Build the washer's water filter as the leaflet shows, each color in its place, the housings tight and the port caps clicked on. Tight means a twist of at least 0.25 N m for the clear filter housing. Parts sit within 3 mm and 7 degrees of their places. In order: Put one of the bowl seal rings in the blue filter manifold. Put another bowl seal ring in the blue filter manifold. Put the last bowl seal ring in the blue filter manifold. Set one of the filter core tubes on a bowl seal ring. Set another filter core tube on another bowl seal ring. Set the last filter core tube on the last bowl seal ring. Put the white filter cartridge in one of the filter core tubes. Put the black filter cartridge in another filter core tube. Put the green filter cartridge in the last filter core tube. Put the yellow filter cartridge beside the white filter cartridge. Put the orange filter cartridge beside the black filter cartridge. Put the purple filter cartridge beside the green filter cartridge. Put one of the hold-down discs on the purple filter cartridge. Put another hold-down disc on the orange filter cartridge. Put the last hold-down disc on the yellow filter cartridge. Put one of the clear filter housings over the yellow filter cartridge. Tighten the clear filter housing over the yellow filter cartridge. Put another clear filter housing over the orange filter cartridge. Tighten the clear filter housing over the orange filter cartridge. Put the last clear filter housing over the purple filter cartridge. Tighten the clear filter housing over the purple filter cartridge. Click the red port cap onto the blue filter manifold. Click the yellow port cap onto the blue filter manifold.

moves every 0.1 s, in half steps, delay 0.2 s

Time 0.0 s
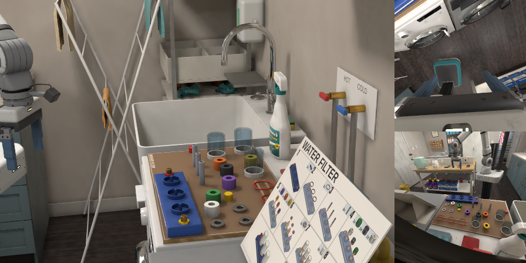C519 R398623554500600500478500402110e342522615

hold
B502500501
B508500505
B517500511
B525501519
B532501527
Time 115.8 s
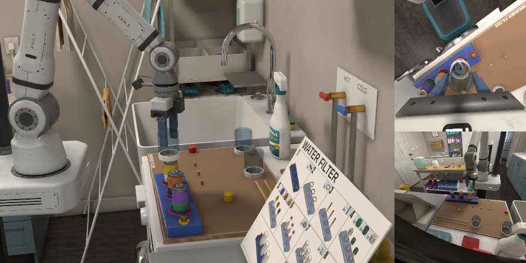C519 R476640620500600500535500594057e406521628

R502562502
R498542500
R498522500
R500510500
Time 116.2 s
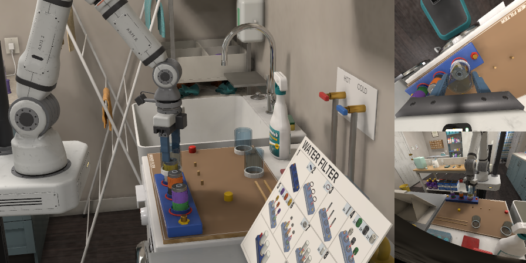C519 R476654621500600500535500594057e416524627

R500506500
R500506498
hold
hold
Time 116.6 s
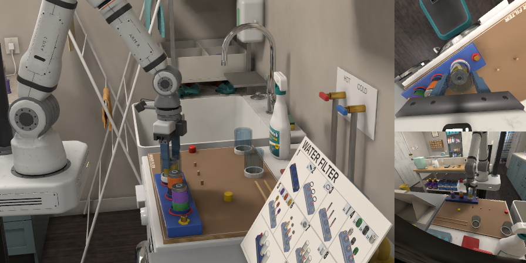C519 R476656621500600500535500594057e418525627

R500506498500548500500
R500504498500598500500
R500504500500618500500
R500500502500618500500
R502500502500618500500
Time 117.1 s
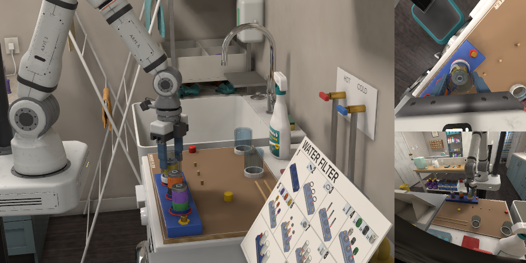C519 R476656620500600500574500568057e418525627

R502500502500620500500
R502500502500620500500
R502500502500618500500
R502500500500618500500
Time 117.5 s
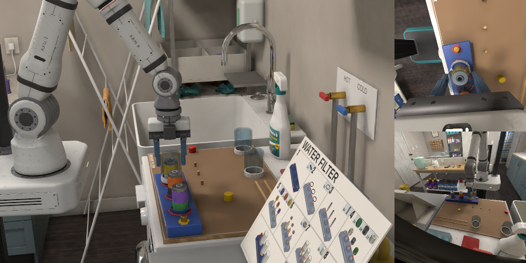C519 R476656620500600500599500485057e418525627

R502500500500620500500
R504500501500620500500
R504500501500618500500
R504500501500618500500
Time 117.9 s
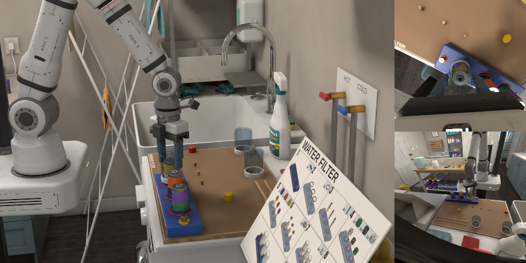C519 R475656620500600500550500414057e418525627

R504500501500620500500
R504500501500620500500
R504498499500618500500
R504498499500618500500
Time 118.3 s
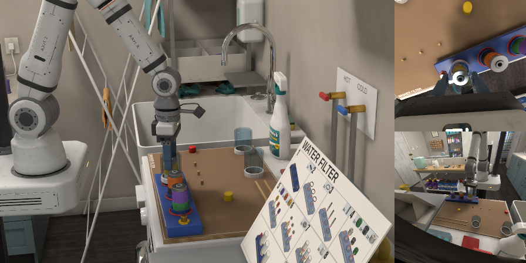C519 R475656621500600500464500407057e418525627

R504498499500618500500
R504498499500618500500
R502498498500620500500
R502498498500620500500
